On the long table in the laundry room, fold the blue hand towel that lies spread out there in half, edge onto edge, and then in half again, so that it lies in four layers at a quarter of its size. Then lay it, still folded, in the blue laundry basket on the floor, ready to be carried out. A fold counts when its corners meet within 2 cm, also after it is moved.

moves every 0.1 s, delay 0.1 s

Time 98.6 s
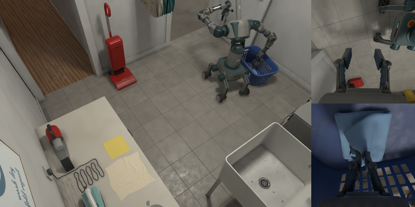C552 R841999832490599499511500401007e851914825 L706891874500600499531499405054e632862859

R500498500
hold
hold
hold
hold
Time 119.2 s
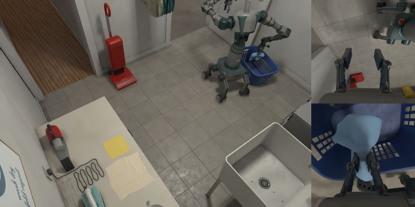C552 R838984834499600502509502400016e859870784 L706855873500600501531501405054e636830847

R500479498e504481503 L499480499e505483495
R500478498e504480504 L499480499499500500500e505483495
R501479498499500499500e504480505 L499481499e505484495
R501483497e502484505 L499485499e504487495
R500489498e502489506 L499491500e503493497
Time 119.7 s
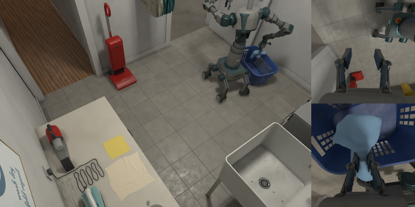C552 R839973833500600501509501400016e861858785 L706845873500600500531500405054e638821844

R500494498499501500500e502494506 L499497500e503500499
Re501499505
R500498500500500500500
R499498499 L500497498500500500500
hold
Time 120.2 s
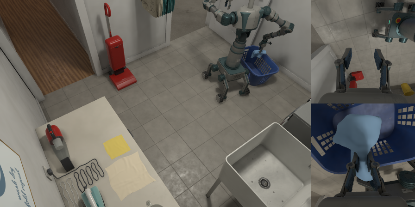C552 R839972832500600500509500400016e861855786 L706844874500600500531500405054e638819843

hold
hold
hold
hold
hold
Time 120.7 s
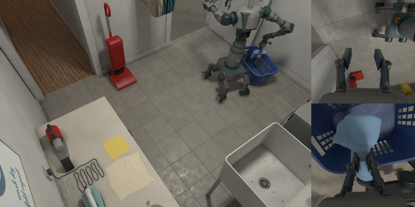C552 R839972832500600500509500400016e861855786 L706844874500600499531499405054e638819843

hold
hold
hold
hold
R489489511500497500500 L488498495e489495495
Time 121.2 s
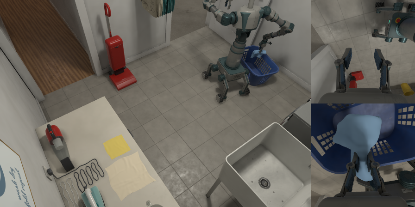C552 R839972832500600500509500400016e861855786 L706844874500600499531499405054e638819843

R478479523500493500500 L477498491e476489488
R470472531500491500500 L468498489e469482482
R468471533500489500500 L466499488e467479478
R467470534500489500500 L465498487e467478475
R467470535500489500500 L465498487e470479474
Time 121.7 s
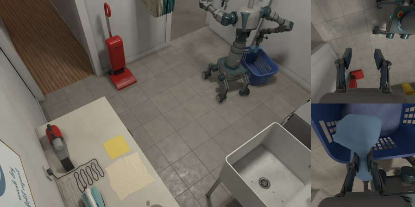C552 R826961846500600500523500403016e863855794 L693844869500600500531500405054e626812836

R467470535500488501500 L466498488e474489476
R467470535499488501500 L466498488e476499477
R466470535500489501500 L466498488
R467470535500489500500 L466498488500499500500
R466470533500488500500 L466498487
